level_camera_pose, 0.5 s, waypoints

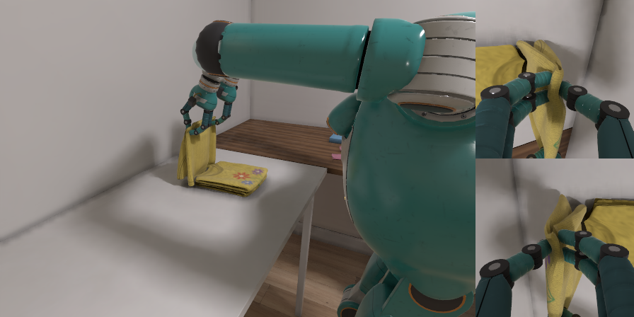R -92 248 1006, -41 90 18, 82 45 -36, 4, tips 0 -10 144, 12 11 145, -12 11 145. L -149 247 881, -41 89 19, -82 -45 36, 2, tips 0 10 144, 12 -10 144, -12 -9 145. Base. Camera 1229, 0 37 93, 100 1 0
R477562502459590518582545464004t500500500i500500500m500500500 L463562470459589519418455536002t500500500i500500500m500500500 B500500500

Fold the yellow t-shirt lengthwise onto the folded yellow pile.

R480562500460590518582544464000t500519490i500486494m500484493 L466562469460590518418456537000t500482491i500513494m500514494
